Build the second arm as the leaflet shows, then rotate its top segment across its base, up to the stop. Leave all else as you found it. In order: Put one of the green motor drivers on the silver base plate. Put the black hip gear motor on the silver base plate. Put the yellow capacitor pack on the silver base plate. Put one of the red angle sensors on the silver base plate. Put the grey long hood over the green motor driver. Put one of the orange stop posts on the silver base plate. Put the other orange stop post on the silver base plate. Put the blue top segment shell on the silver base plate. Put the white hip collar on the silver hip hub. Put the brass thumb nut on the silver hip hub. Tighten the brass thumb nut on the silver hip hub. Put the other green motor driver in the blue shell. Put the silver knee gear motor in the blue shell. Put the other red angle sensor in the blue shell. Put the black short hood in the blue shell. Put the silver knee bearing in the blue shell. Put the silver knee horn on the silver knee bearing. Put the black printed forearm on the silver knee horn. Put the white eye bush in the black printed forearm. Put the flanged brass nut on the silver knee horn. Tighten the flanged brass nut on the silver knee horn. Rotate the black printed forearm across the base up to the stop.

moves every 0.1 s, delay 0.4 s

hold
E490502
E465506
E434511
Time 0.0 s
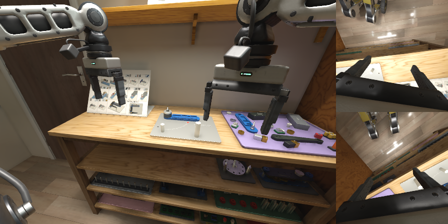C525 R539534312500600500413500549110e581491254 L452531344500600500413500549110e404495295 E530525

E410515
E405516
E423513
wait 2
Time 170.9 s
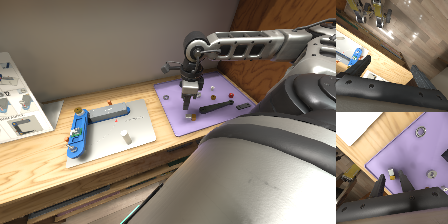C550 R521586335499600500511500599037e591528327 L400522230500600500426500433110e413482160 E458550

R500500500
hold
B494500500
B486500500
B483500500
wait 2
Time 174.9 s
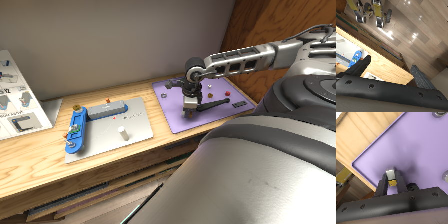C550 R521601335500600500511500599021e592529327 L400522230500600500426500433110e413482160 E458550

R437486490500519500500e433494525
R437486490500519500500e433495516
R436486490500519501500e434492509
R437486490500519501500e437494503
R437486490500519501500e436494496
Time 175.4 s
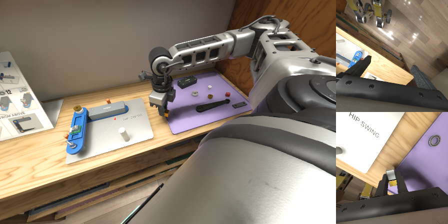C550 R493593331501600500540500592021e567528342 L400523230500600500426500433110e413482160 E458550

R437486490500519501500
R437486490501518501500
R437485490501518501500
R437488490500519500500
R437492491500519501500
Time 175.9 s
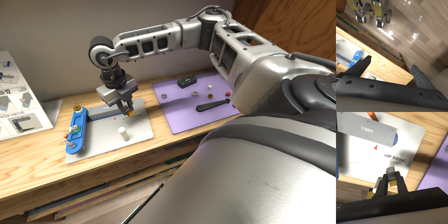C550 R456583325501600499572500570021e525523345 L400521230500600500426500433110e413482160 E458550

R441503491501517501500
R449514493501515501500
R469521496501509501500
R488521499501504501500
R498513502
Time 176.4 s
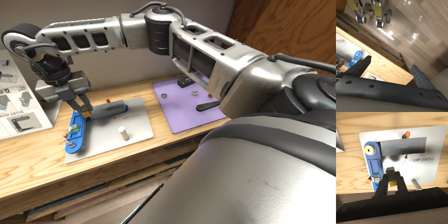C550 R422579319501600499591500542021e494522330 L400521230500600500426500433110e413482160 E458550

hold
hold
hold
hold
hold
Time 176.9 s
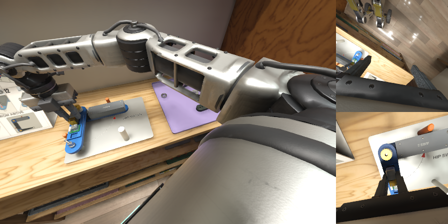C550 R414587318500600500594500533021e486527323 L400521230500600500426500433110e413482160 E458550

hold
R500501500
R500502500
R500502500499499500500
R500502500
R500501500500500500500
R499501500
R499501499500501500500
R500501499
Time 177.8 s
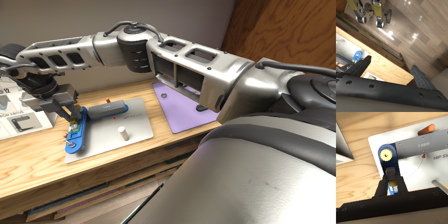C550 R414587318500600500594500534021e486527323 L400521230500600500426500433110e413482160 E458550

R501501500500499500500
hold
R501501500
R500502500
hold
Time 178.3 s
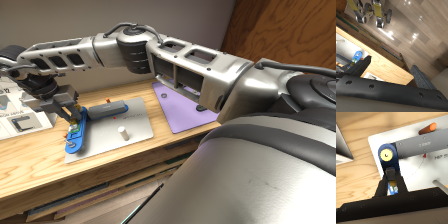C550 R414588318500600500594500533021e486528323 L400521230500600500426500433110e413482160 E458550

hold
hold
R500505500
R500509500
R500513500
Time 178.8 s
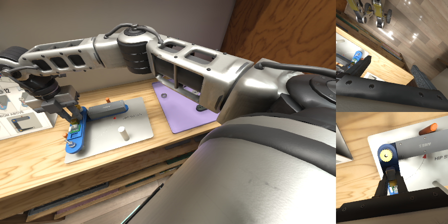C550 R414589318500600500594500534021e486528323 L400521230500600500426500433110e413482160 E458550

R500516500
R500517500
hold
hold
R500511499
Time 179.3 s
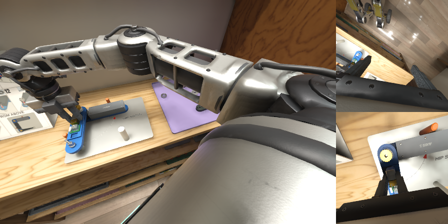C550 R413589319499600500594501534021e485529323 L400521230500600500426500433110e413482161 E458550

R500506499
R500501499
R500498499
R500497499
hold
hold
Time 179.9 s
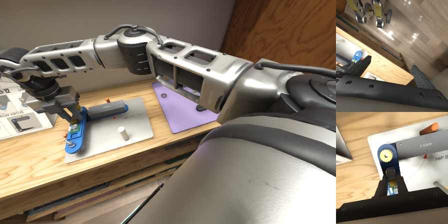C550 R414589318500600500594500534021e486528323 L400521230500600500426500433110e413482160 E458550

R500499499500500499510
hold
R500500499
hold
hold
hold
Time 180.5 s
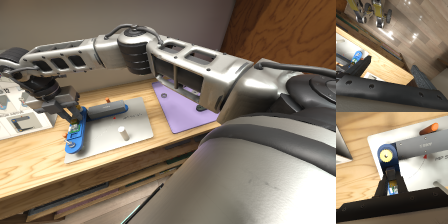C550 R414589318500600500594500534031e486528323 L400521230500600500426500433110e413482160 E458550

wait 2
R502488501
R506477502500501500504
R524476508500503500500
R544483515500504500500
R556492519500505500500
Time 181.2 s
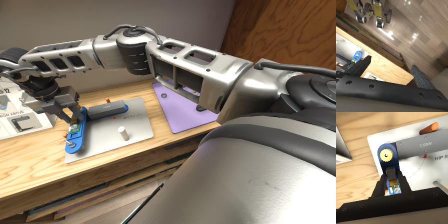C550 R414589318501600500594499534031e486527323 L400521230500600500426500433110e413482160 E458550

R560500519500506500500
R562505519499506500500
R562506520499506500500
R562506520500506499500
R561506519500506499500
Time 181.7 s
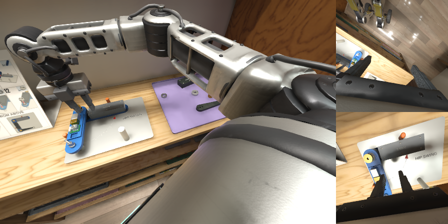C550 R433580324500600500596500528035e507522339 L400521230500600500426500433110e413482160 E458550

R561506519499506499500e561499505
R562506520499506499500
R562505520500506499500
R562506519500506499500
R561506519500506499500
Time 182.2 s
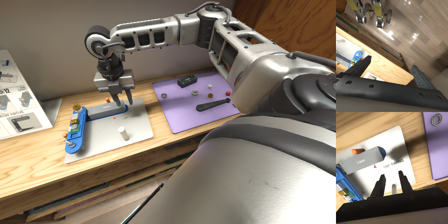C550 R466583335499600500599501517035e541523347 L400521230500600500426500433110e413482160 E458550

R560506519500506499500
R560506519500505500500
R561505520500505500500
R561505520500506499500
R560505519500506499500
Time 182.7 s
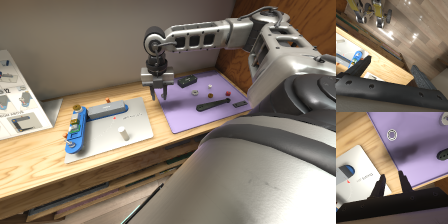C550 R499586345500600500600500506035e574526340 L400521230500600500426500433110e413482160 E458550

R560506519500506499500
R561505519500506500500
R561505520500506500500
R560505520500506499500e518504473 Le500499500
R560506519500506499500e514505477
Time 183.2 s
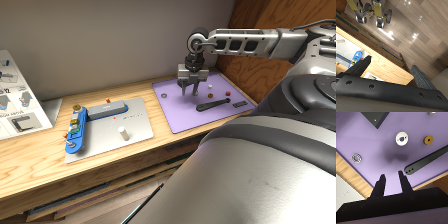C550 R531589356500600500600500495035e597528321 L400521230500600500426500433110e413482160 E458550

R559506519500506500500e511502481
R557508518500505500500e507502486
R550511516501505499500
R533514511
R515515505
